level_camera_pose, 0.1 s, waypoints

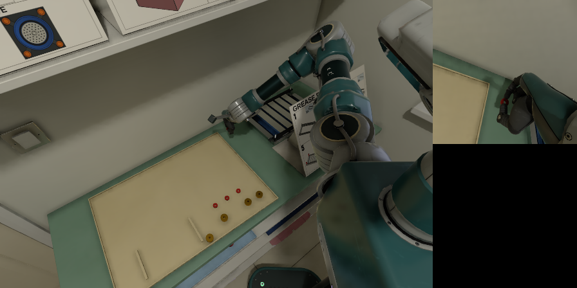R 3 728 703, 0 100 0, -29 0 96, 4, tips 18 33 106, 19 59 107, 7 44 65, -10 42 57, -22 41 52. Base. Camera 1649, -5 76 65, 100 7 0
R501682426500600500471500596004t500500500i500500500m500500500r500500500l500500500 B500500500

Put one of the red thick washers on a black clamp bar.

R507682435500600500469500595000t500502498i500497499m500500501l501499501
